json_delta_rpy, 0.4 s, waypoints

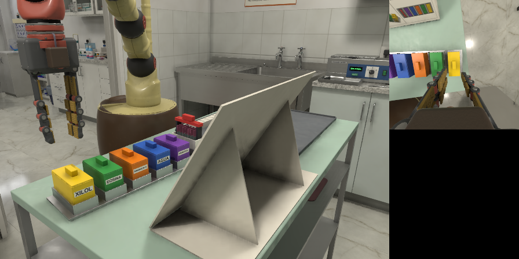R 229 -740 1034, 2 -1 -100, -44 -90 0, 40. Base. Camera 654 -1190 1226, -28 90 -32, 95 30 0

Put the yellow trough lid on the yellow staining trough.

{"arm": {"position": {"x": -47.1, "y": 22.9, "z": 50.2}, "rotation": {"roll": 0.3, "pitch": 0.1, "yaw": 0.0}, "grip": 0.46}}
